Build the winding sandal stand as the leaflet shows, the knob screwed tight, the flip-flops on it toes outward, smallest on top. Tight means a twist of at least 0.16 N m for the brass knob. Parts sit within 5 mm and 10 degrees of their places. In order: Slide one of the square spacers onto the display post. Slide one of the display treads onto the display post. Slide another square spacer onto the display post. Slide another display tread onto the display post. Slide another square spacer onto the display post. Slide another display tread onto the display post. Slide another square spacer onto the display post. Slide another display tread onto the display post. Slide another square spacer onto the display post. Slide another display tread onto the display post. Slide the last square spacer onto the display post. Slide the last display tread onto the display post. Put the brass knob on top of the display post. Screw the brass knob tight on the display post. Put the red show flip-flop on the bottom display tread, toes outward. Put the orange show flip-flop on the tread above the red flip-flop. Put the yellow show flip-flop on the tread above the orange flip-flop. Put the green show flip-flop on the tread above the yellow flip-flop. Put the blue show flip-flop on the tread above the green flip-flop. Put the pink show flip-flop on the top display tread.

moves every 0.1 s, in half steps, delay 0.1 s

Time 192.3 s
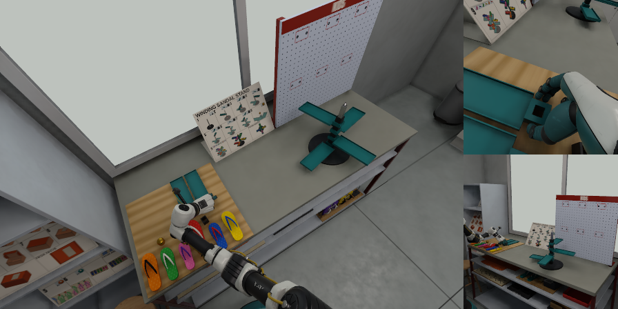C552 R435749372480591537588500547044t515518624i524574626m507579625r490541565l478539560e479710286

Rt500504500i500494500m500495500
Rt500499500i500499500m499495500
Rm499494500
hold
Rm500494500
hold
Rm500493500
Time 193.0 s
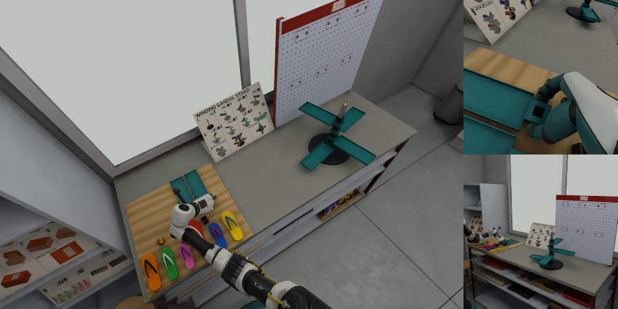C552 R435749372480591538588500547040t515518625i524572626m507575626r490541565l478539560e479710286

R499496494m499493499
R499478494505498503500m499493499
R501456494509498504500
R505430493512500508500t501517497i499491498m500493497r500500499l500500499
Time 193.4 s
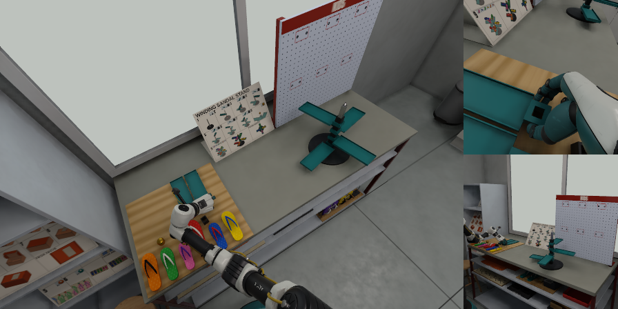C552 R434746372479590539588500548038t515517625i524571626m506570626r490541565l478539560e480710285

R509414494514496509500t502532491i498484496m500487495r500500497l501500497
R527412494512484506500t504542484i497480493m499481492
R546416496505470503500r500500497l501501497
R561416499502460502500t504541484i498479493m499480492r500500497l501501497
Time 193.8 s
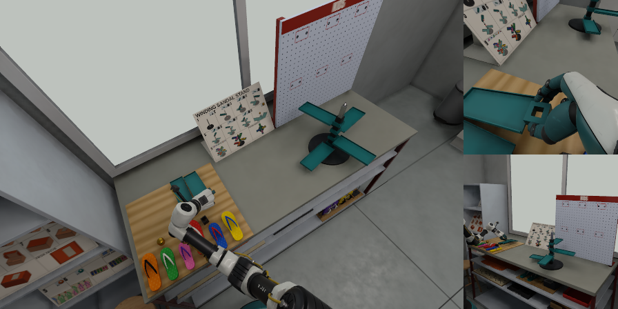C552 R439728371470585543582500558033t515521624i523569625m506569625r490541562l479539557e488716284

R567416499502454502500t504540485
R563420498500456502500r500501497l500500498
R556426496500460500500
R539442493500470500500i497485495m499478491r500501497l500500498
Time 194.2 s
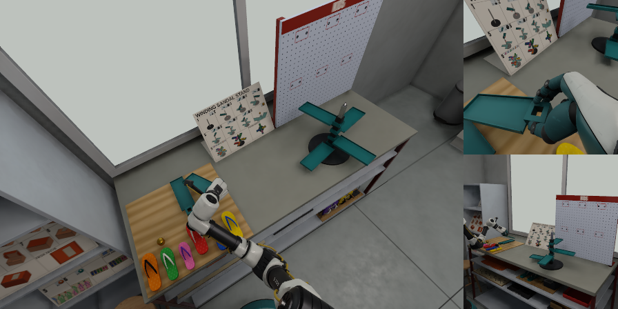C552 R451713371458585533562501578030t515522624i524565624m506570626r490541559l479540554e505718291

R525458494502480500500
R511478495
R503490497500498500500r500501498l500501499
hold
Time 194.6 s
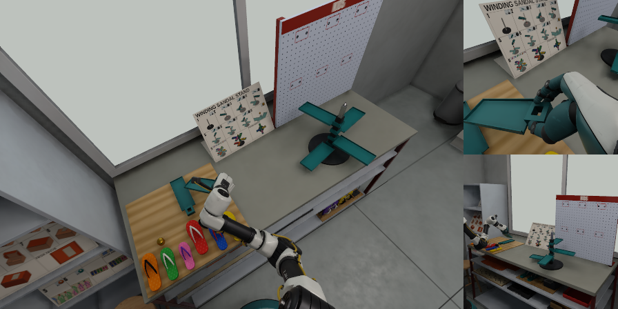C552 R456707370455585527552500586030t515522624i523566625m504570626r490542557l479540552e519714300

hold
hold
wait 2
R497496497
Rt502538485i498483494m501477490r500501500l500501499
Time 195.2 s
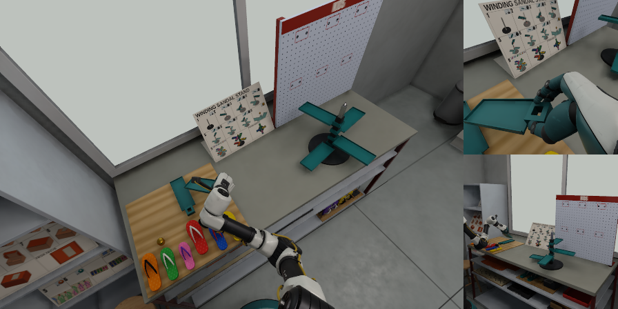C552 R456707370455585527552500586030t515522624i523566625m504570626r490542556l478541551e520714300

hold
hold
R497516505505508505500
R491538514510514506500
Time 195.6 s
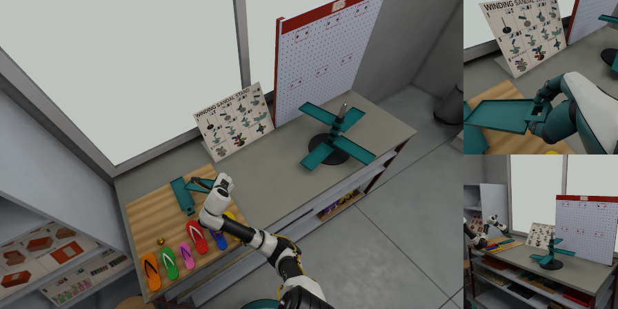C552 R455707370455585528552500585031t514522624i524566625m505570626r490543556l478542551e519714299

R486558522514520507500
R485562524518524506500
R485566524518524506500
R487568523518522506500
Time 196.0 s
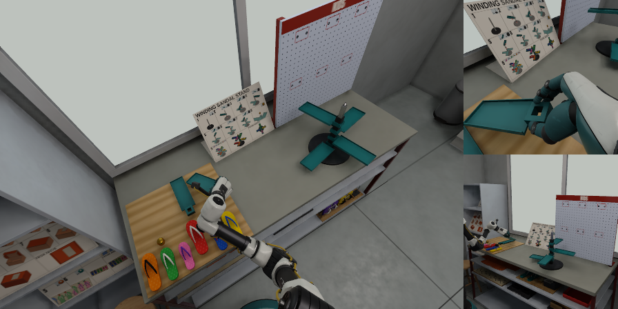C552 R452722377457578545566493575031t514522624i524566625m505570626r490543556l478542551e513720289

R491564514515518505500
R497556503509512502500
R501548496504506501500
R505544495502502502500
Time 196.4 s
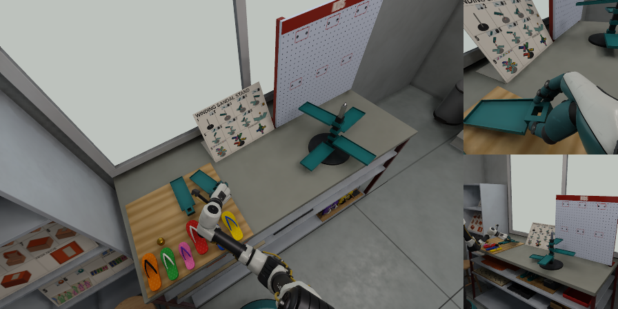C552 R451733380460574554573490567031t514522624i524566625m505570626r490543556l478542551e510721285

R505540495
R505536495
R503532495
R503530495498500498500
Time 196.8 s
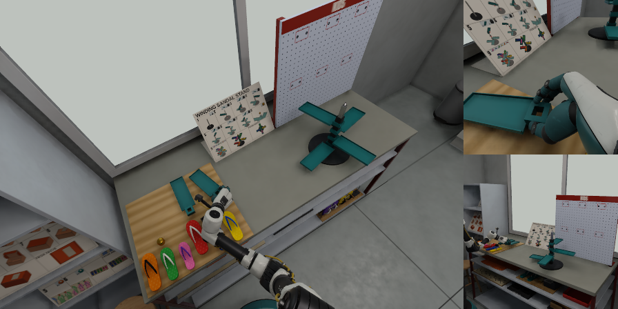C552 R452742379460573555574490567031t514522624i524566625m505571626r490543556l478542551e511723282

R503524495
R503520495497500497500
R502512498
hold
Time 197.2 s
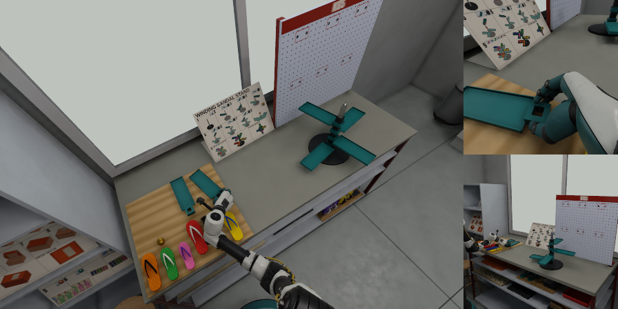C552 R452748378461574555574489567031t514522624i524566625m505571627r490543556l478542551e512723281

hold
Rt502529491i498487496m500481492
Rt500510498i499496499m500493498
Rt500499500i500501500m500501500
Rt500497500i500503500m500503500
Rt500495499i500506500m500505499
Rt501488499i500517500m500513498r500498503l501498504
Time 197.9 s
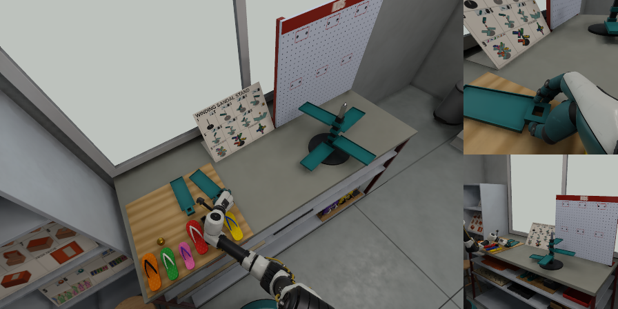C552 R452748378461575554573489567035t514520624i524567625m505573627r490543556l478542551e511723281

Rt501491500i500519500m501510498l500499503
Rt501495501i499514500m501505499r500498507l501498505
Ri499502500r500500504l500499503
Ri500497501r500500503
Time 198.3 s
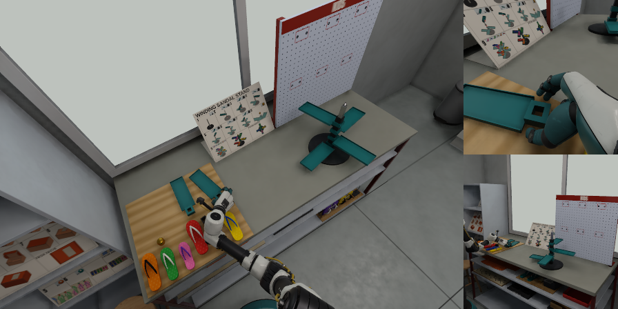C552 R452748379461575554573490567059t515510624i524585625m506584625r490541560l478540554e511723281

Rt500501500m500499500r500500502l500500502
hold
Rr500500502
Rr500500502l501500502
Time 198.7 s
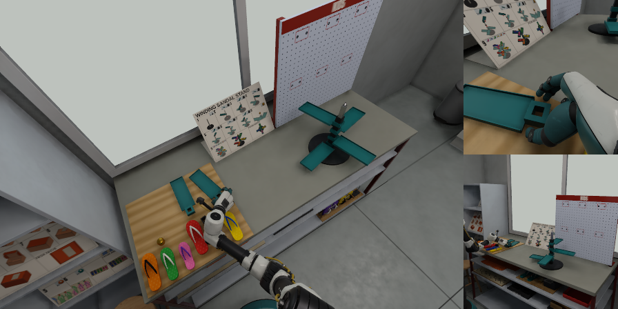C552 R452748379461575554573490567056t515511624i524582626m506583625r490541565l478539558e511723281

hold
R500496498491500496500r500499501
R498496498482500492500
R496492501477500489500
R498494500474500485500
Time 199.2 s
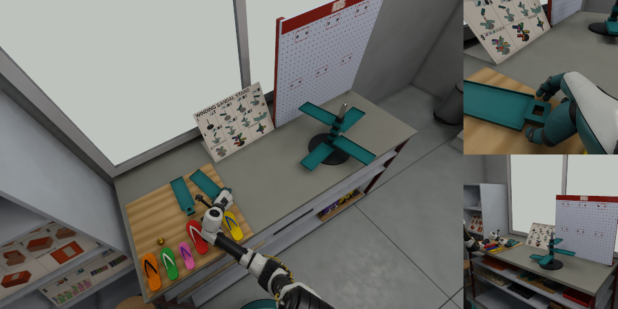C552 R452748378464581547573493568056t515511624i524582626m506582625r490540566l479539559e510722283

R498496502472500484500
R498498502472500484500
R498498500477500487500
R498498500481500490500
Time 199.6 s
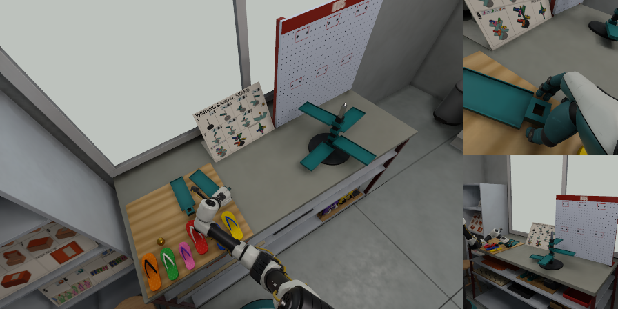C552 R452749379475593528573499569056t515511624i524582626m506582625r490540566l479539559e501717290

R500498498488500494500
hold
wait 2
Rt500505500i500495499m500495500
R500498498500500500500
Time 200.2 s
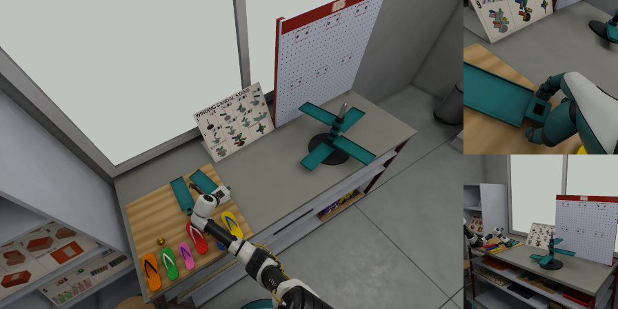C552 R452749379477595523572500569056t515511624i524582626m506583625r490540566l479539559e500716291

Rt500505500i500495500
Rt500504500i500495500m500495500
R499498496t500504500m500495500
Rt500504500i500495500
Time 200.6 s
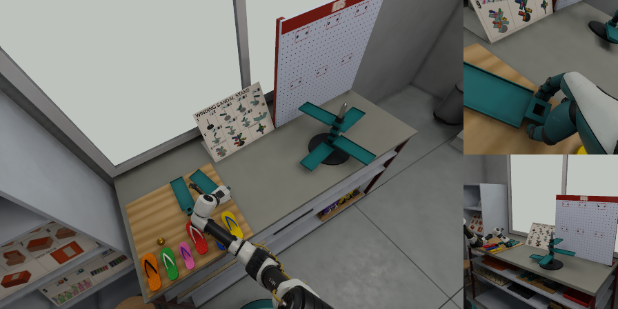C552 R452749379478595523572500569045t515517624i524575625m507579625r490540566l479539559e499716291

Rt500504500i500501500m499495500
Rt500504500
Rt500499500m499495500
Rm500495500
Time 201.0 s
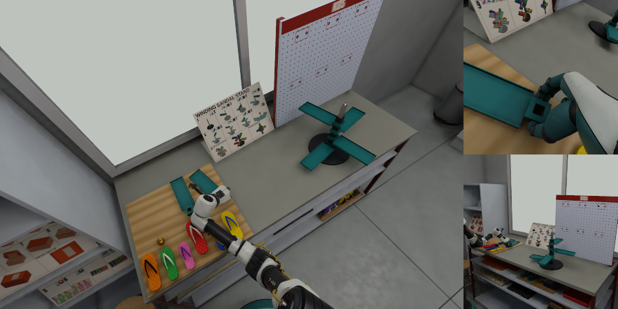C552 R452749379478595524572500569040t515521624i524575625m506577625r490540566l479539559e499716291

Rm500495500
Rm500495500
Rm500494500
hold
Rm499494499
Rt501510499i499496500m499495498
Rt502525494i498488498m499488496r500500498l500500498
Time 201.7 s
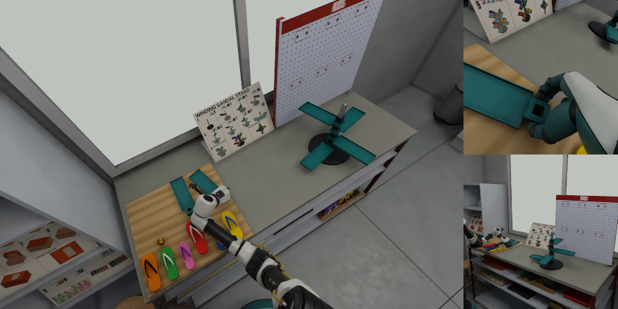C552 R452749379478595524572500569038t515520624i524575625m507573625r490540566l479539559e499716291

R499486496502500502500t504538487i498482496m499482493r500500497
R501464496505500505500t504537485i498482495m499479492l501500497
R502436498508498510500t503535487r500500497
R502414502511496512500t502527492i499486497m499483495r500500497l501501498
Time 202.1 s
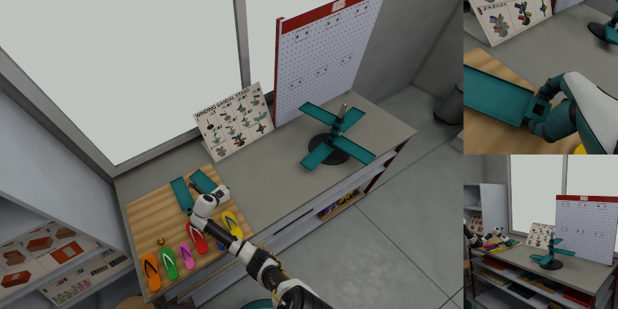C552 R452743378474593526572500569034t515524624i523573625m506572625r491540563l479539556e501717291

R506410509506484509500t502530489i499484496m499482494l500500498
R510422518495466505500t503535487i499482496m499480494r500500497l500500498
R513434524488452501500t504538484i499481495m500479492l500500498
R514440526487446497500r500501497l500500498
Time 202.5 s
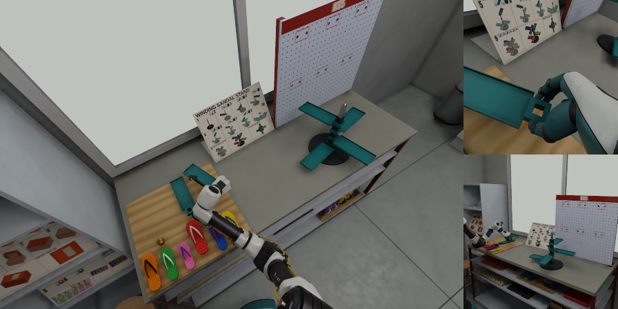C552 R453727382466592518555505583034t515523624i523572625m506572625r491540559l479540554e511713300

R513442524489446496500t503538484l500501498
R515436521489446498500r499501498
R516432517490446500500
R518432515492446502500
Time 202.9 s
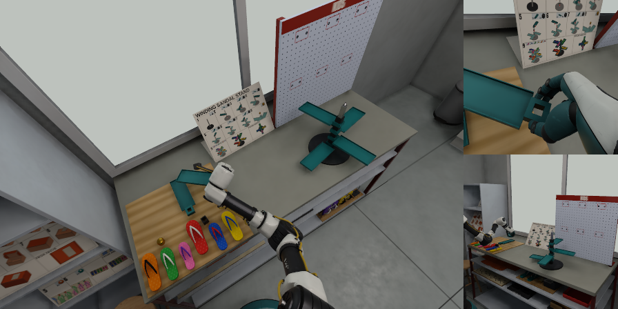C552 R456715386465594495518512598033t515523624i524572625m507572625r490541557l479541552e525700314

R517432513495446503500r500502499l500501499
R519430512495446505500
R521428512497448507500
R523426511498448509500
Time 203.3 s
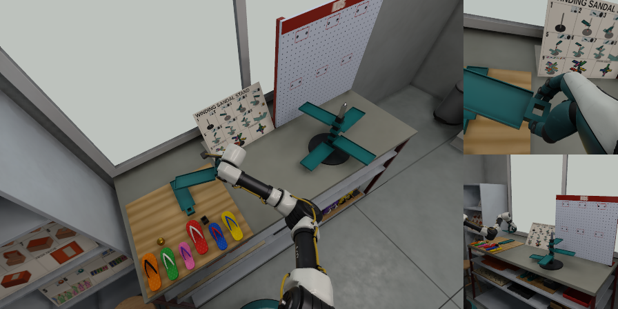C552 R460703388468593480483515597033t515523624i524572625m507572625r490542556l478542551e536687322

R523424509500448508500
R524424505502450510500
R523422503503448512500
R526418505505448513500
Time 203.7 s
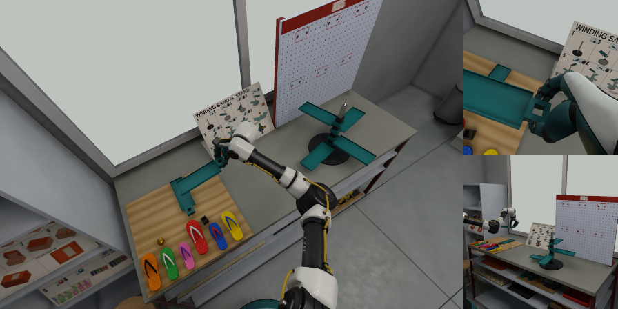C552 R466686389473591468443512581033t515523624i524572625m507572625r490543556l478542551e545667328

R523418503505450513500
R523422501505452513500
R518434496505458511500
R514452497502470510500
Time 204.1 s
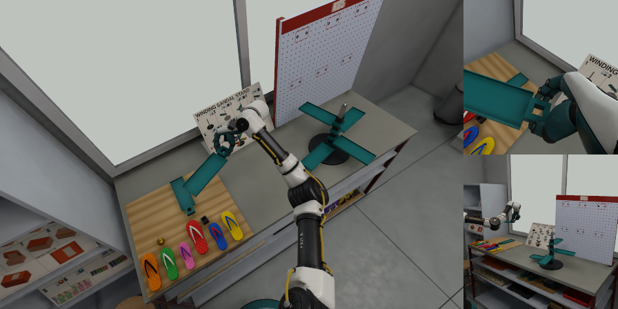C552 R470670390477590463418502557033t515523624i524572625m507572625r490543556l478542551e536663332

R509470496501482506500
R505486495500492502500
hold
hold
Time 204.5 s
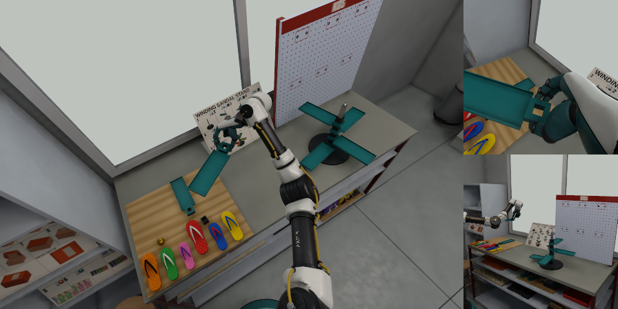C552 R471667390478590462413500550033t515523624i524572625m507572625r490543556l478542551e532662333

Rt505538484
hold
hold
R503496495
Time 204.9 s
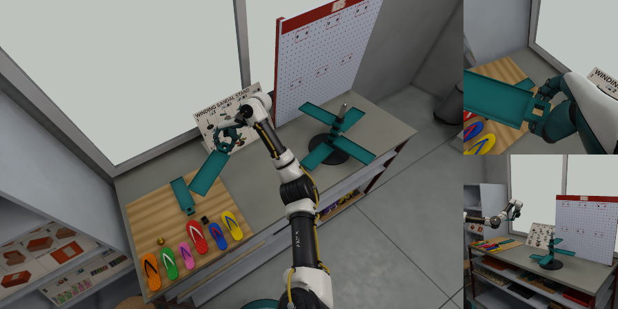C552 R471667390478590462413500550033t515523624i524572625m507572625r490543556l478542551e532662333

hold
hold
hold
B500499499
B499496498
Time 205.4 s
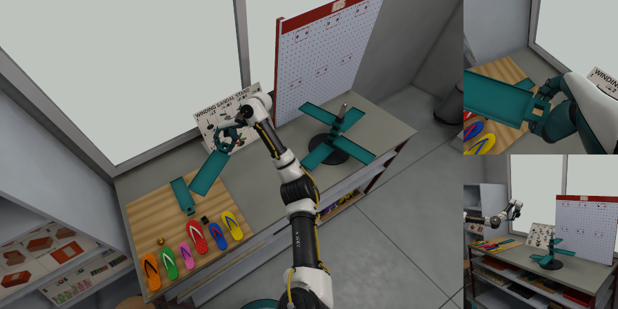C552 R472667390478590462414500550033t515523624i524572625m507572625r490543556l478542551e533662333

B498491495
B497486492
B496481490
B495477488
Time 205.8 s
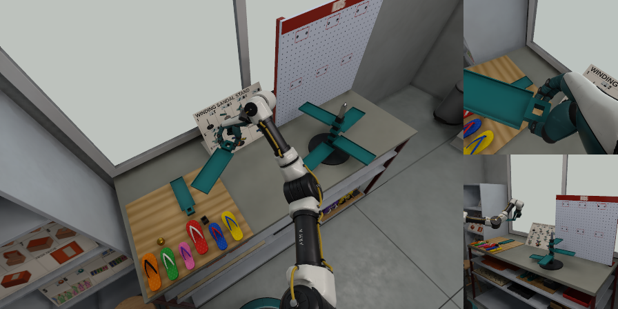C552 R478667394477590462414500552033t515523624i524572625m507572625r490543556l478542551e539662336

B494473485
B493469483
B493466481
Ri497481494m498479493 B492463480
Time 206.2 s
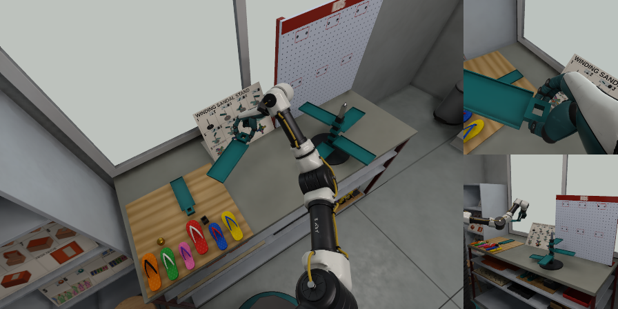C552 R496667404475590463417500556033t515523624i524572625m507572625r490543556l478542551e555662344

B491461478
B490460477
B490457476
B490456476
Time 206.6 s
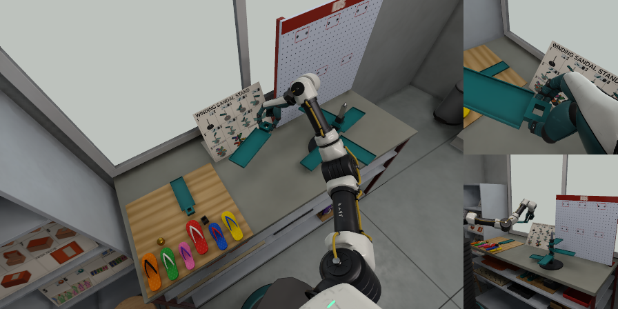C552 R521667416473590465421500561033t516523624i522572625m505572625r490543556l478542551e577662353

B490456476
B490456476
B490457476
B490459477
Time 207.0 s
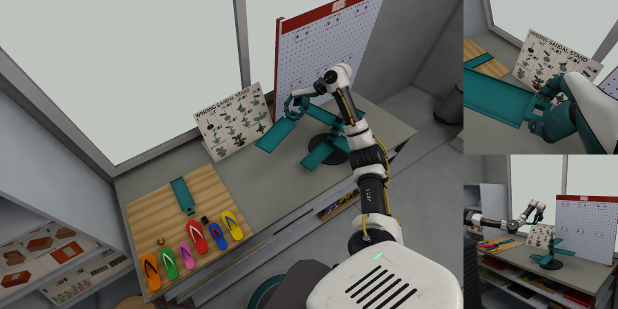C552 R551667429470590467426500567033t516523624i522572625m505572625r490543556l478542551e601662361

B491460478
B492462479
B492465481
Rt503538485i499480494m500480493 B493468482
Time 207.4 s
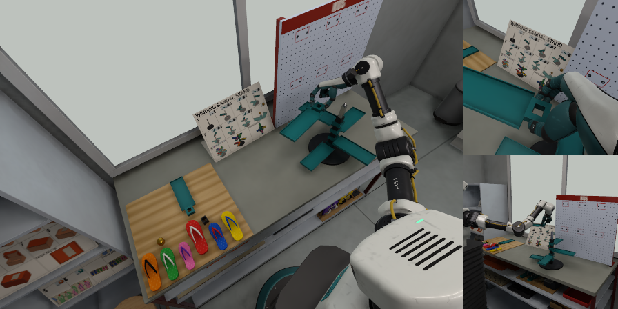C552 R575667436468590469430500571033t516523624i522572625m505572625r490543556l478542551e618662365

B494472484
B495475486
B495480489
B496484492
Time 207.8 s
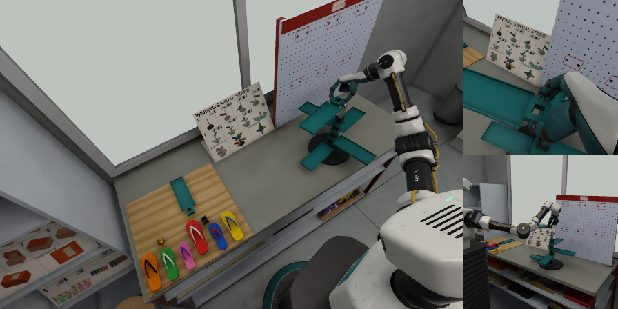C552 R595667442467590471433500575033t515523624i523572625m505572625r490543556l478542551e635662369

B498489494
B499494496
hold
hold
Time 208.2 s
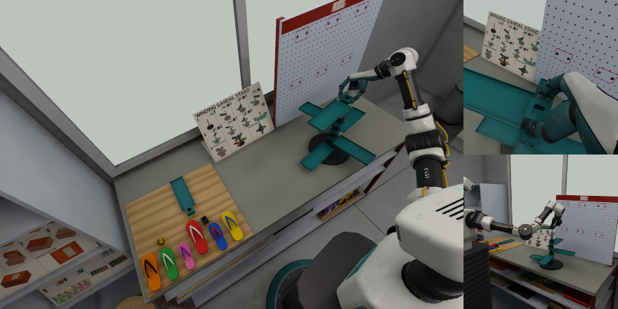C552 R603667444466590471435500576033t515523624i523572625m505572625r490543556l478542551e641662370

Rt502538485m500480493
hold
hold
R506488499499500504500
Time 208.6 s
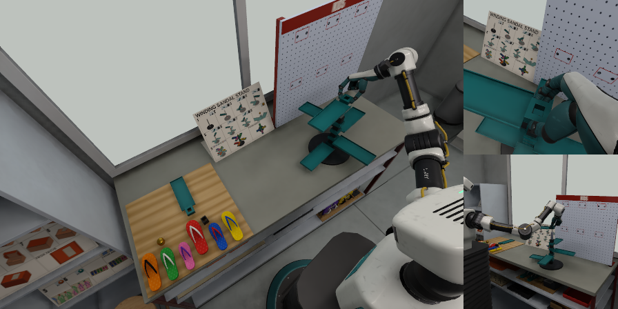C552 R603667444467590471435500576033t514523624i523572625m506572625r490543556l478542551e641662370

R506484501497500507500
R503498497
R501518494
R501516494
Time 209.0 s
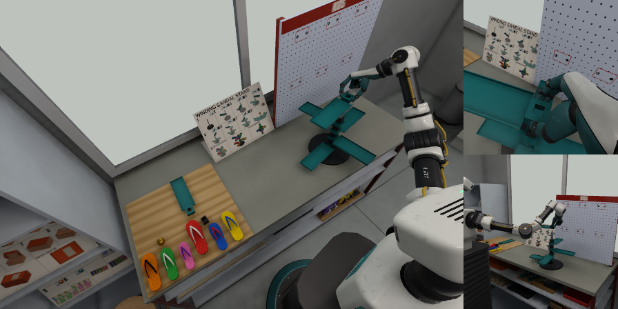C552 R603667444464588470435499576033t514523624i523572625m506572625r490543556l478542551e642662370

R501502496
R499496496
hold
hold
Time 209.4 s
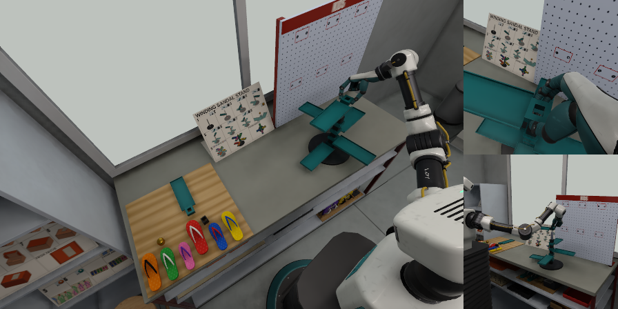C552 R604669444464588470435499576033t514523624i523572625m506572625r490543556l478542551e642662369

R499500496498500502500
R501504496497500505500
R501508494495500505500
R499508496
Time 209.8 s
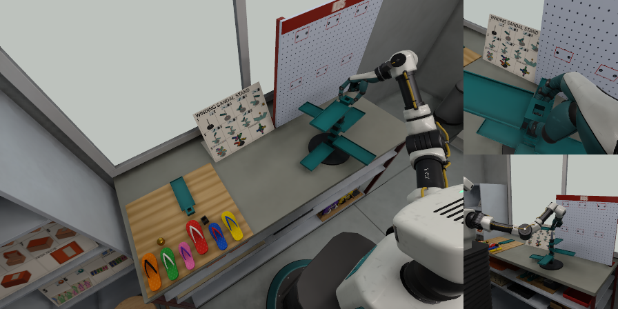C552 R604670444462587469435499576033t514523624i523572625m506572625r490543556l478542551e643662369

R499508496497500503500
R499508496498500502500
R499510494
R501510494
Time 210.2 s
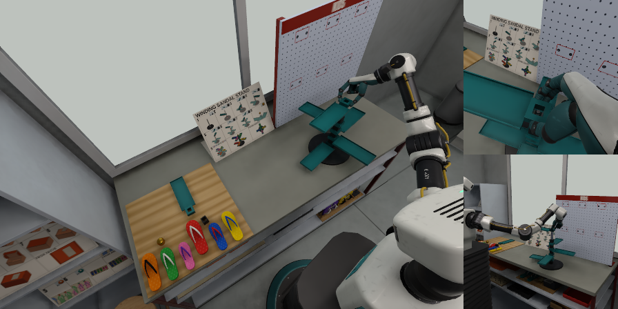C552 R603673444461586467435499576033t514523624i523572625m506572625r490543556l478542551e643663368

R501506496t505538485
hold
hold
hold
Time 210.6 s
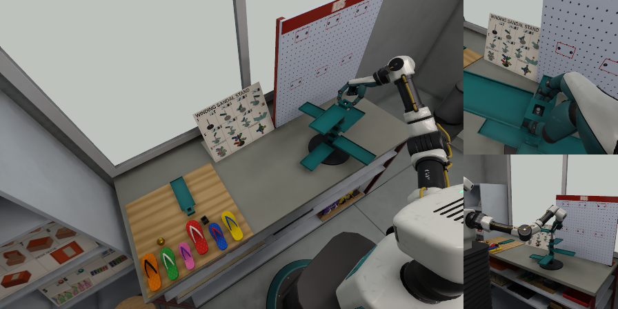C552 R604674444461586467435499576033t514523624i523572625m506572625r490543556l478542551e644663368

hold
hold
R501494494
hold
hold
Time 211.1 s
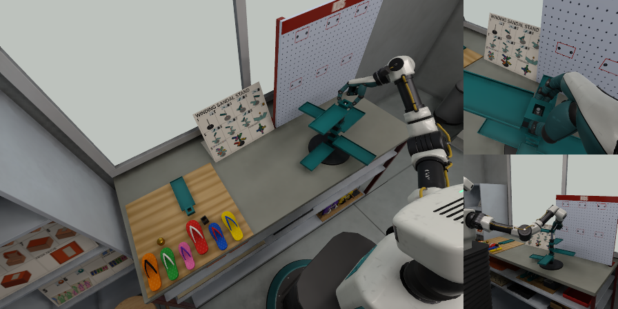C552 R604674444461586468435499576033t514523624i523572625m506572625r490543556l478542551e644663368

R501524494
R500552492502502500500
R500562492
R500556492
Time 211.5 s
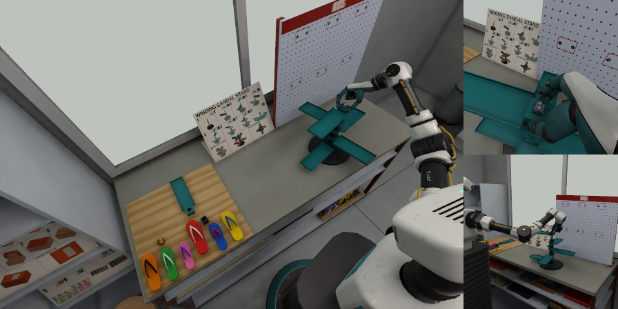C552 R603682444461587469436499576033t514524624i523572625m506572625r490543556l478542551e647664366

R498544492500500500500
R499532494
R501514494
R501504494
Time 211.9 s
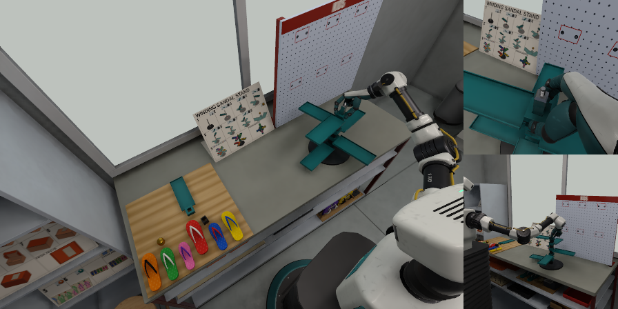C552 R603690444461587469436499577033t515524624i523572625m506572625r490543556l478542551e650666363

hold
hold
Rt502520495i499489498m500489497
Rt499500500i500499500m500499500
Rt500498500i500502500m500502500
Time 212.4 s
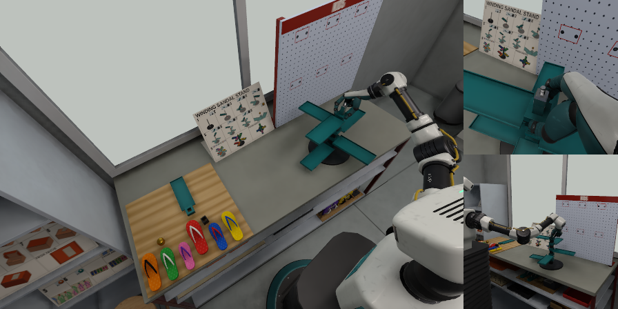C552 R604690444461587469436499577034t515523624i523573625m506573626r490543556l478542551e650666363

Rt500496500i500504500m500504500
Rt500488500i500510500m500509500r500499502l500499501
R499498494i500511500m500510500r500497503l501497503
Rt500493500i500506500m500505500r500498506l500498505
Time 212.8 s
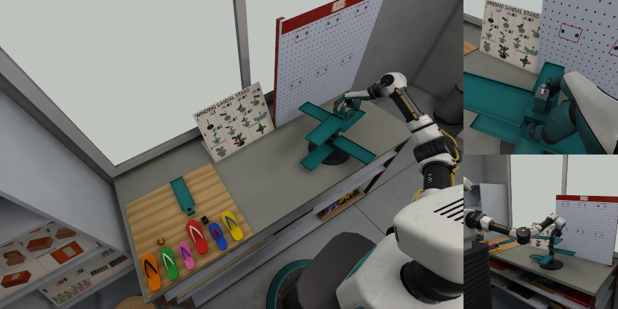C552 R604691444461587469436499577054t515513624i523583626m506582626r490541558l478540552e650666363

Rt500499500i500499500m500500499r500499504l500499503
R504486501502500498500i500496500r500500503l500500502
R512468508503500495500m500498500r500500502l500501503
R523450519506500492500r500500502
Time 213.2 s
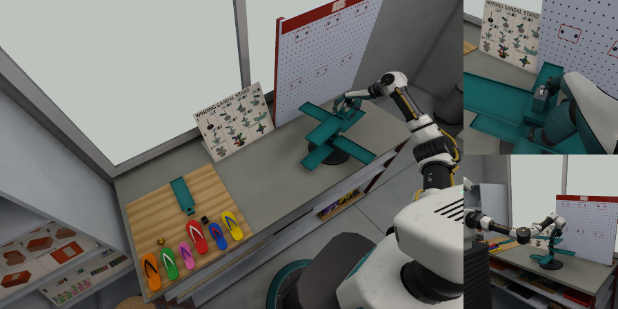C552 R604690444462587469436499577055t515512624i523582626m506582625r490540562l478539556e649666364

R536440533510502490500r500500502
R522426526508504490500r500500502l501500501
R485406499503508495500r500500502
R456408477500512500500
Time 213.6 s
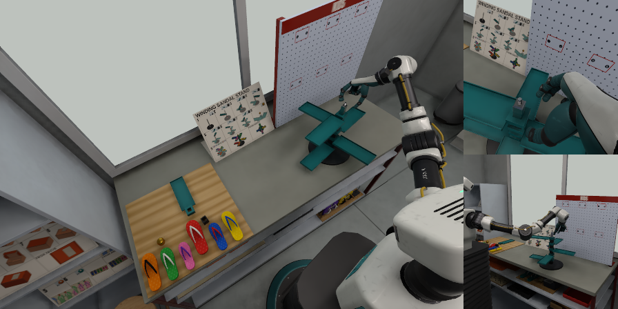C552 R608673450466591475438499579054t515512624i523581626m506581625r490540565l479540559e639663371

R439436465498516502500l500499501
R437474465497514503500
R451506472497510503500
R470516484499506504500
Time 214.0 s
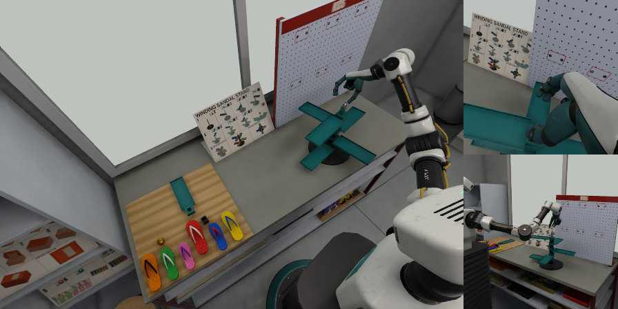C552 R596667444463590477446500584054t515512624i523581626m506581625r490540566l479539559e644664368

R486510491
R497500495500502500500
hold
R499496496500500500500
